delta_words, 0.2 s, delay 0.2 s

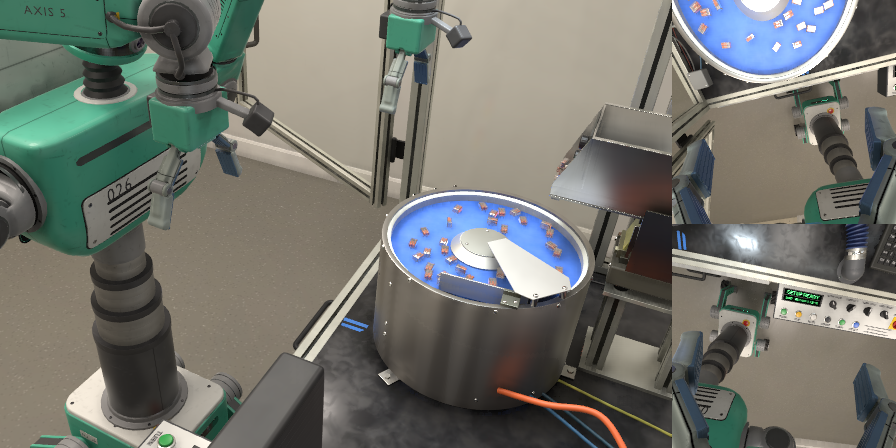R -148 416 667, 0 100 1, -46 1 -89, 116. L 123 409 975, 0 100 1, -46 1 -89, 116. Base. Camera 651, 2 56 83, 100 -4 0

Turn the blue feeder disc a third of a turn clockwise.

R up 2 away 6 tipaway 0 L away 6 tipaway 0 B513485488
